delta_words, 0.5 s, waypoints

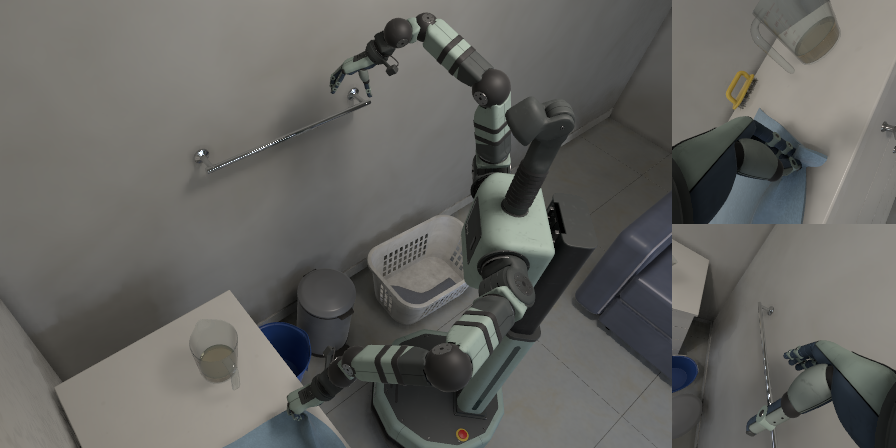R 105 807 1189, 0 100 0, -99 0 11, 81, tips 13 -10 103, 18 89 104, 3 89 105, -11 90 102. L 9 1298 513, 0 100 1, 94 0 33, 1, tips 13 -30 105, 18 -43 106, 3 -44 106, -11 -39 103. Camera 2191, 6 75 66, 100 -8 0

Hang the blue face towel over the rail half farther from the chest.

R right 1 away 1 tipaway 0 L left 1 up 99 away 7 tipnear 2 cw 1 tipleft 6 close 1t504466482i497520490m501510494r500500500
